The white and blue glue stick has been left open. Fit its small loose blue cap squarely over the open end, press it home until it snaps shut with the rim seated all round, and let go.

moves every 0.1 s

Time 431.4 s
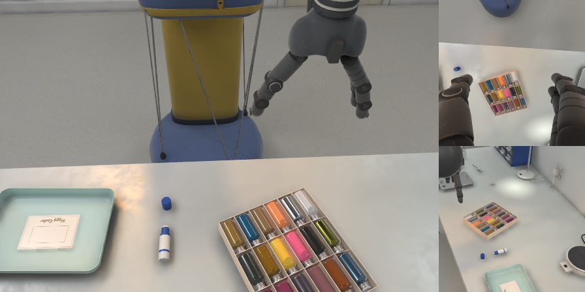C549 R541605368500600500600500505153t500408677i515590678m485590678e436509395

R501499501t500501500i500499500m500499500
R487501494499500500500t500509500i500491500m500491500e491491503
R466504484498500501500t500512500i500488500m500488500e476474510
R451505477t500511500i500489500m500489500e468463516
R449507475499500500500t500509499i500490499m500490499e471463518
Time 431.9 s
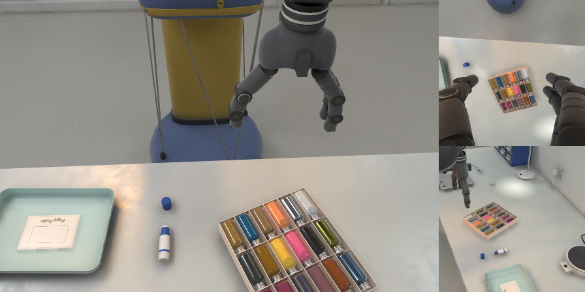C549 R526607361499600499600501505135t500421677i515578679m485578679e428499399

R451509474499500500500t500507500i500489500m500489500e472476513
R452512473t500506500i500489500m500489500e470495504
R452516473499500500500t500506500i500488500m500488500e467508498
R453520475t500507500i500489500m500489500e468513496
R456522477498500500500t500507500i500489500m500489500e471515496
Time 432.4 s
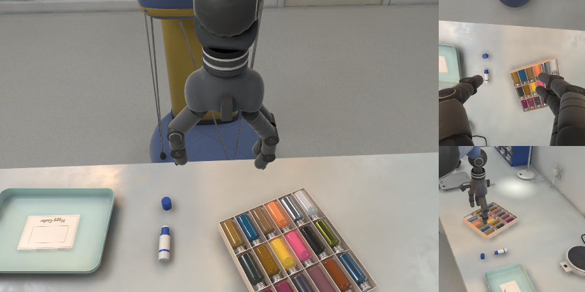C549 R500616347499600498600501505108t500431677i515561678m485561678e412495403

R456524477t500508500i500489500m500489500e470523493
R457527478498500501500t500508500i500488500m500488500e471527492
R459533478t500509500i500488500m500488500e476525493
R467533481498500501500t500509500i500488500m500488500e483522494
R476529486t500509500i500488500m500488500
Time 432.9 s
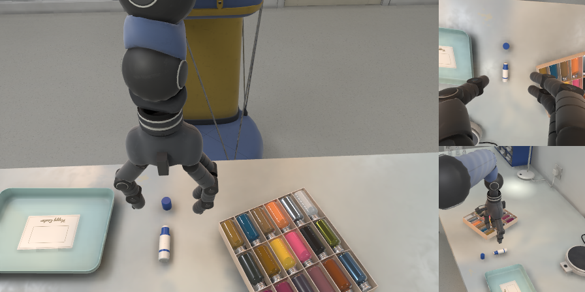C549 R479632336499600495600502505079t500443677i515544678m485544678e398506400

R486522492t500509500i500488500m500488500
R493517498t500510500i500489500m500489500
R498511500498500501500t500511500i500494500m500494500
R499505501t500512500i500496500m500496500
R501501501t500512500
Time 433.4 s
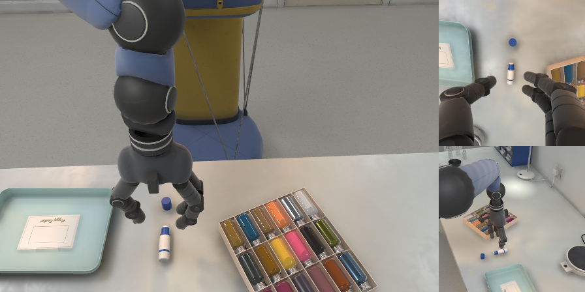C549 R476639334498600494600503505052t500459677i515532678m485532678e396512399

R501500500t500502499i500497499m500497499
Rt500508498i500492498m500492498
Rt500503499i500498499m500498499
Rt500510498i500495499m500495499
Rt500502501i500504501m500504501
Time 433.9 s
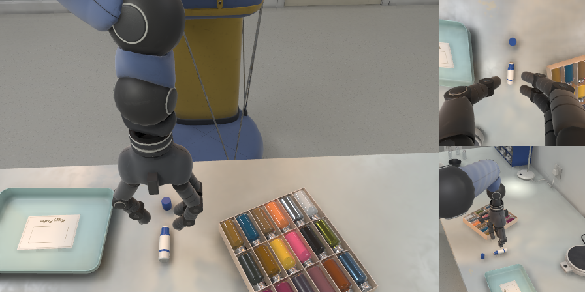C549 R476640334498600494600503505037t500468675i515527677m485527677e396512399

hold
hold
hold
hold
R501498502
R502497502
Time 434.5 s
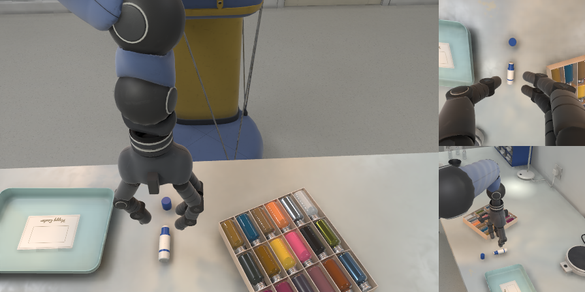C549 R476639334498600494600503505042t500467677i515531678m485531678e396512399

hold
hold
hold
R500512502t500505500i500495500m500495500
R499526502e502517493
R498534502t500505500e502522492
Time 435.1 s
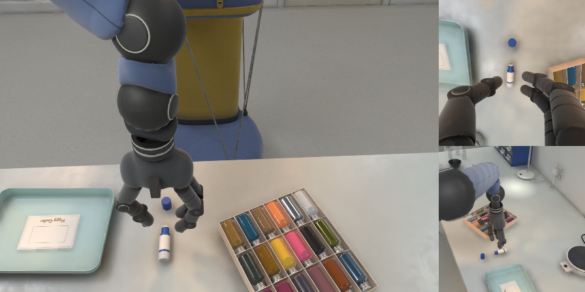C549 R476643334498600494600503505038t500469677i515529678m485529678e396515397

R499531501e501520493
R500526502t500506498i500496499m500496499
R501518502t500501500i500499500m500499500
R501511502500500500500
R500506502t500498501
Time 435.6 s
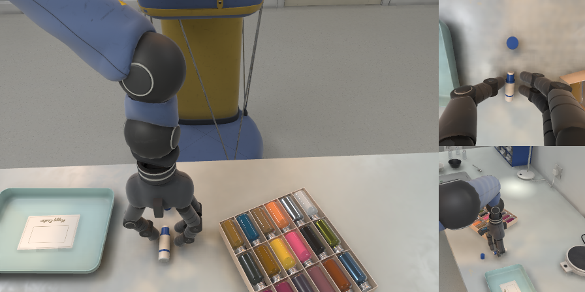C549 R476657334498600494600503505028t500475676i515525678m485525678e397522395

R501502501
Rt500499500
Rt500504500i500497501m500497500
Rt500505500i500497501m500496500
Ri500497501m500496500
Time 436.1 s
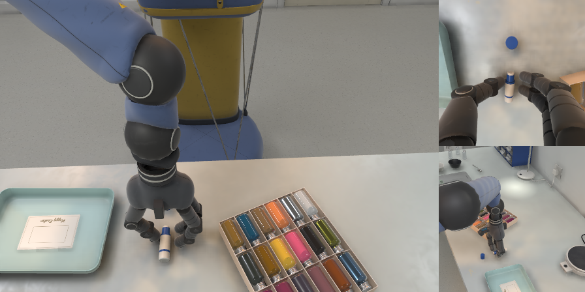C549 R476658334498600494600502505025t500476677i515523678m485523678e397523395

Rt500505500i500496500m500496500
Rt500505500i500495500m500496500
Rt500505500m500496500
Rt500505500i500496500m500496500
Rt500501499i500501500m500499500
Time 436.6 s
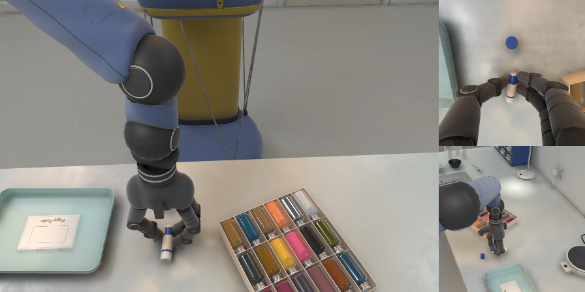C549 R476658334498600494600502505016t500482677i515520678m485519678e397523395

Rt500504498i500498499m500497499
Rt500507497i500495499m500495498
Rt500509496i500494498m500493497
Rt500508497
Ri500494498
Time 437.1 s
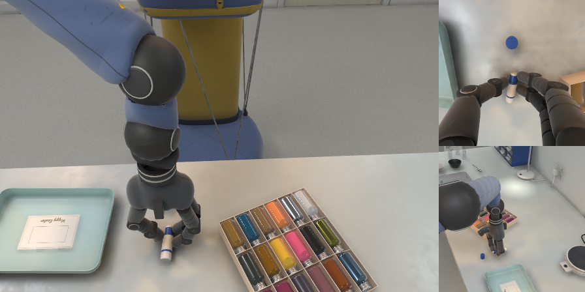C549 R476658334498600494600502505014t500483676i515519677m485519678e397523395

Rm500493498
hold
R500497502500500500500
R499484501504503497500
R498471500508507494500
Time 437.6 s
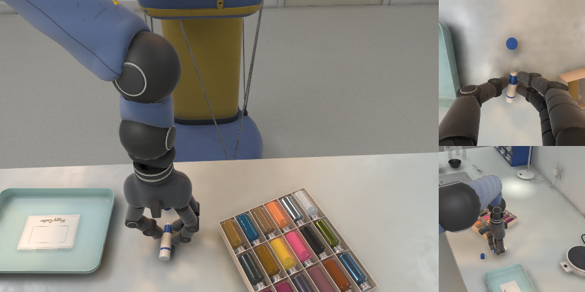C549 R475654335501600498600499502014t500483676i515519677m485519678e395522395

R499468498511509492500e489499503
R500476498513510491500e491505501
R502482498513511490500
R501486498513511490500
R500488498514511490500
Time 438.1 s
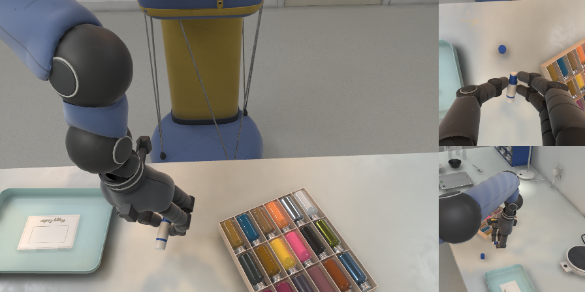C549 R476644334519597518597484481014t500483676i515519677m485519678e388524397

R500490499514511490500
R500492499513511491500
R501493499513511490500
R501494499513510490500
R500496499513510490500
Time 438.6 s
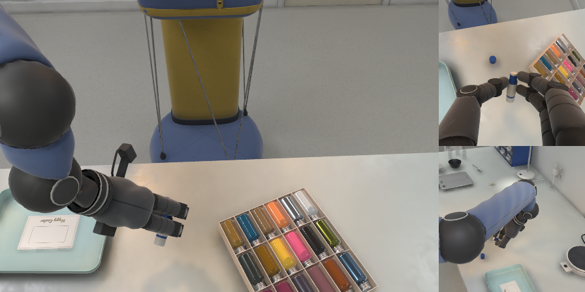C549 R476640333540585533587475459014t500483676i515519677m485519678e382535396

R500497500513511490500
R501498500514511490500
R501498500514511490500
R501500500513511490500
R501502501513511490500
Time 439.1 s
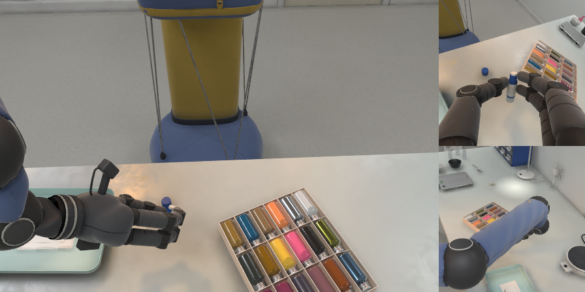C549 R477640333561567541572473436014t500483676i515519677m485519678e375549397

R501502501513511490500
R501503500513511490500
R501503500513511490500
R501504501513511489500
R502505502513511489500
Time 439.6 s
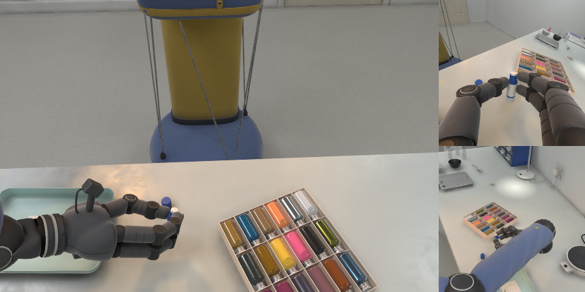C549 R477641332580545541554479418014t500483676i515519677m485519678e366569401

R501507501513511490500
R501507501513511490500
R500507502513511489500
R500509503513511490500
R500511502510509492500
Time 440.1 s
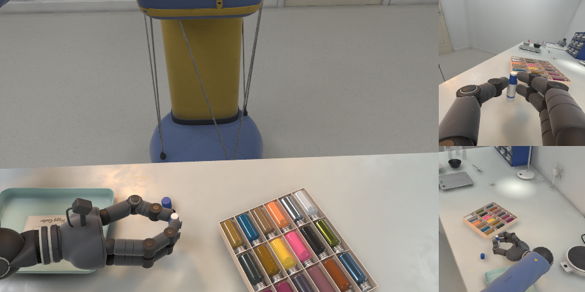C549 R477645332592522532534492406014t500483676i515519677m485519678e357595410

R501513501506506495500
R502508501503503497500
hold
R501499501
hold
hold
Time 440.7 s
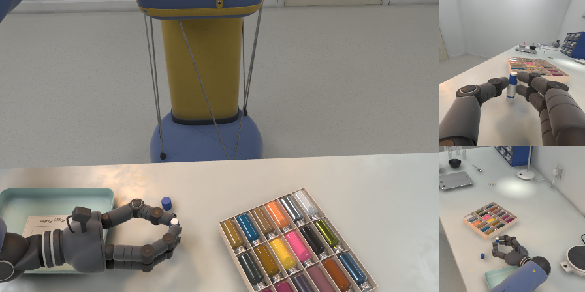C549 R477648332594517529531494405014t500483676i515519677m485519678e356603414

R500503502e501497498
R499507502i500495499m500492497
R499506501
R500504501t500505498i500496499m500494498
Rt500502499i500499499m500498499
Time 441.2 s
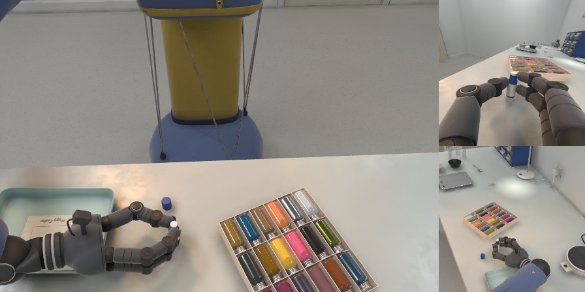C549 R477651332594517529531494405014t500483676i515519677m485519678e356603414

Rt500499500i500501500m500501500
Rt500498500i500502500m500503500
Rt500497500i500503500m500504500
Rt500496500i500505500m500505500
Rt500487500i500512500m500511500
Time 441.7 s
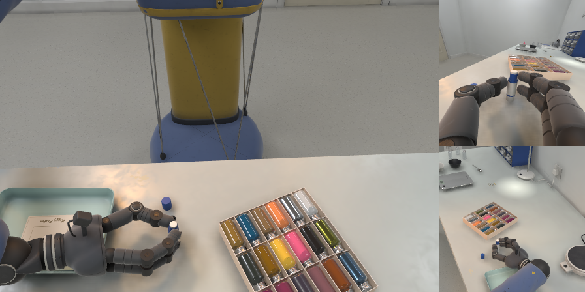C549 R477652332594517529531494405021t500480676i515522677m485522678e356603414

Ri500509500m500509500
Rt500490500
hold
hold
hold
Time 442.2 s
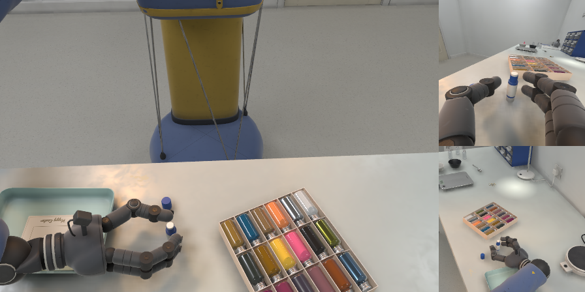C549 R477651332594517529531494405042t500467676i515531677m485531678e356603414

hold
hold
hold
R492489499497498504500
R484480497494496508500
R485475496491494511500
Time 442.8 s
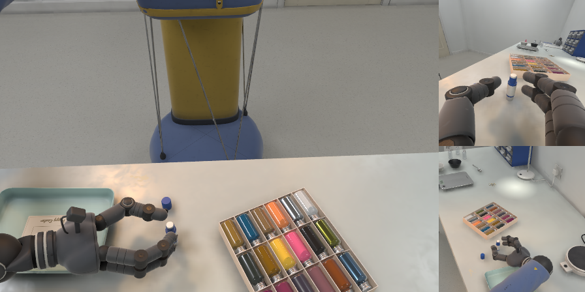C549 R473648331592523531533492406042t500467676i515531677m485531678e355596412

R491480499489492513500i500501500
R495482501489492514500
R496485504489492515500
R498486506489492515500
R500486507488492515500
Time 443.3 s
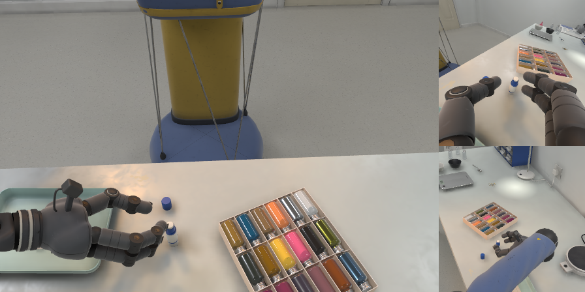C549 R470641331581547535546485413042t500467676i515532677m485531678e357572406

R501487509488492515500
R501488512489492515500
R502489513489492514500e509463495
R503490515489492514500e509464497
R504492516489492515500
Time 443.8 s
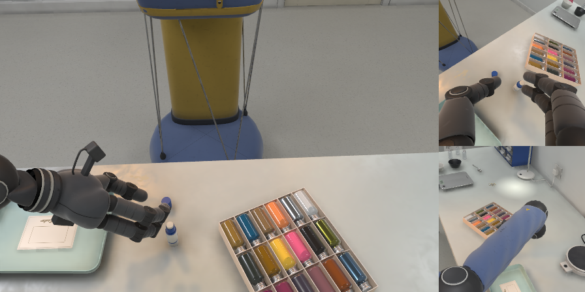C549 R469636337559574532563482424042t500467676i515532677m485531678e359552404

R505494518489492515500
R506495517489492514500
R506498517488492514500
R506502518489492514500
R507504518489492514500
